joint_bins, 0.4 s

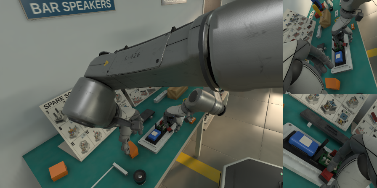R joints 73 -2 -95 85 33 -94 123, 544 209 40, 7 -1 -100, 98 -21 7, 17, tips 15 27 134, 17 74 135, 7 47 80, -11 44 72. L joints 84 89 -96 88 144 -63 -81, 566 486 218, 0 0 -100, -21 98 0, 66, tips 12 -10 134, 26 -92 135, 7 -92 135, -11 -44 71. Torso joints 706. Base. Camera 347 744 565, 48 -73 -49, -86 -49 -11

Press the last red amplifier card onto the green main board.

129 127 126 128 130 129 130 42 128 128 128 128 128 128 128 128 128 128 128 128 128 128 128 128 128 128 128 163 128 128 128 128 128 128 128 128 128 128 128 128 127 128 128 128
